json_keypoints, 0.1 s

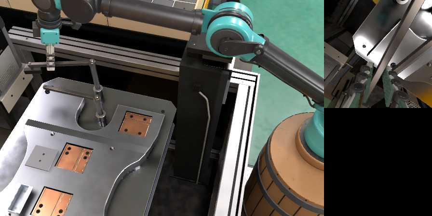R 1142 8 176, 20 11 -97, -48 88 0, 19. Camera 582 677 990, 16 -58 -80, -96 -26 0
{"arm": {"points": [1118.2, -5.4, 292.5, 1151.5, -9.2, 175.7, 1133.0, 24.6, 175.7]}}

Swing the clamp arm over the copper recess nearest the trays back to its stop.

{"arm": {"points": [1118.9, -11.4, 293.1, 1152.8, -15.8, 176.5, 1135.3, 18.4, 176.4]}}
